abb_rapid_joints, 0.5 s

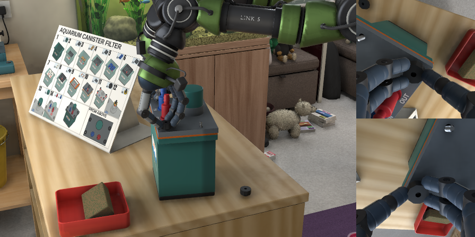R joints -14 38 54 -30 -77 -107, 727 -95 206, -3 14 -99, -58 80 13, 14, tips 0 -16 144, 12 16 146, -12 16 145. L joints -15 33 62 -22 -70 -132, 713 83 209, -9 -10 -99, 87 48 -13, 13, tips 0 15 142, 12 -15 145, -12 -15 144. Torso joints 845. Base. Camera 736 1124 672, -5 -91 -40, -100 6 -2
T_ROB_R: MoveAbsJ [-14.4,37.7,54.4,-29.9,-77.0,-106.7], vmax, fine, tool0;
T_ROB_R: g_MoveTo 14.2;
T_ROB_R: Set_thumb [0.0,-15.7,144.1];
T_ROB_R: Set_index [11.5,15.5,145.7];
T_ROB_R: Set_middle [-11.5,15.7,145.2];
T_ROB_L: MoveAbsJ [-14.9,33.3,62.4,-22.2,-69.6,-131.7], vmax, fine, tool0;
T_ROB_L: g_MoveTo 12.9;
T_ROB_L: Set_thumb [0.0,15.4,142.3];
T_ROB_L: Set_index [11.5,-14.8,144.8];
T_ROB_L: Set_middle [-11.5,-14.6,144.3];
Set_torso [845.1];
Set_base [0.0,0.0,0.0];

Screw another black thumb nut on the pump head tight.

T_ROB_R: MoveAbsJ [-15.4,42.6,46.0,-32.8,-91.1,-77.2], vmax, fine, tool0;
T_ROB_R: g_MoveTo 0.0;
T_ROB_R: Set_thumb [0.0,13.0,127.5];
T_ROB_R: Set_index [11.5,-8.6,134.5];
T_ROB_R: Set_middle [-11.5,-6.1,135.1];
T_ROB_L: MoveAbsJ [-12.7,32.2,64.3,-4.2,-62.2,-167.5], vmax, fine, tool0;
T_ROB_L: g_MoveTo 0.0;
T_ROB_L: Set_thumb [0.0,-19.5,119.4];
T_ROB_L: Set_index [11.5,15.1,128.8];
T_ROB_L: Set_middle [-11.5,14.3,129.3];
